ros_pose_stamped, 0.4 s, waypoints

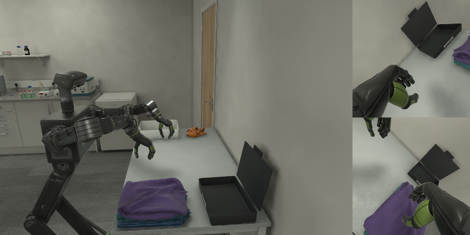R 430 -99 273, -14 -1 -99, 97 22 -14, 48, tips 15 15 125, 21 78 126, 4 78 125, -12 79 122, -27 81 109. L 549 195 267, 0 0 -100, -98 18 0, 26, tips 15 -26 124, 21 -67 125, 4 -67 125, -13 -68 122, -27 -70 109. Base. Camera 591 -1280 852, 2 95 -30, 100 -2 -2
right_pose: {position: {x: 0.4304, y: -0.0990, z: 0.2733}, orientation: {x: -0.624, y: -0.779, z: 0.047, w: 0.051}}
right_gripper: {position: 0.0483}
right_thumb: {thumb_x: 0.0147, thumb_y: 0.0151, thumb_z: 0.1248}
right_index: {index_x: 0.0209, index_y: 0.0784, index_z: 0.1259}
right_middle: {middle_x: 0.0044, middle_y: 0.0783, middle_z: 0.1254}
right_ring: {ring_x: -0.0123, ring_y: 0.0787, ring_z: 0.1219}
right_little: {little_x: -0.0275, little_y: 0.0808, little_z: 0.1093}
left_pose: {position: {x: 0.5490, y: 0.1951, z: 0.2672}, orientation: {x: 0.638, y: -0.770, z: -0.001, w: 0.002}}
left_gripper: {position: 0.0260}
left_thumb: {thumb_x: 0.0151, thumb_y: -0.0263, thumb_z: 0.1241}
left_index: {index_x: 0.0208, index_y: -0.0674, index_z: 0.1252}
left_middle: {middle_x: 0.0039, middle_y: -0.0673, middle_z: 0.1249}
left_ring: {ring_x: -0.0127, ring_y: -0.0676, ring_z: 0.1215}
left_little: {little_x: -0.0274, little_y: -0.0699, little_z: 0.1089}
base: {forward: 0.0000, left: 0.0000, turn_left: 0.000}

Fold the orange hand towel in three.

right_pose: {position: {x: 0.4297, y: -0.0995, z: 0.2734}, orientation: {x: -0.624, y: -0.779, z: 0.047, w: 0.051}}
right_gripper: {position: 0.0481}
right_thumb: {thumb_x: 0.0145, thumb_y: 0.0148, thumb_z: 0.1248}
right_index: {index_x: 0.0210, index_y: 0.0783, index_z: 0.1259}
right_middle: {middle_x: 0.0044, middle_y: 0.0790, middle_z: 0.1255}
right_ring: {ring_x: -0.0120, ring_y: 0.0789, ring_z: 0.1220}
right_little: {little_x: -0.0278, little_y: 0.0804, little_z: 0.1095}
left_pose: {position: {x: 0.5483, y: 0.1944, z: 0.2676}, orientation: {x: 0.638, y: -0.770, z: 0.000, w: 0.002}}
left_gripper: {position: 0.0272}
left_thumb: {thumb_x: 0.0150, thumb_y: -0.0249, thumb_z: 0.1239}
left_index: {index_x: 0.0207, index_y: -0.0679, index_z: 0.1254}
left_ring: {ring_x: -0.0128, ring_y: -0.0675, ring_z: 0.1214}
left_little: {little_x: -0.0271, little_y: -0.0696, little_z: 0.1091}
base: {forward: 0.0280, left: 0.1044, turn_left: 0.003}
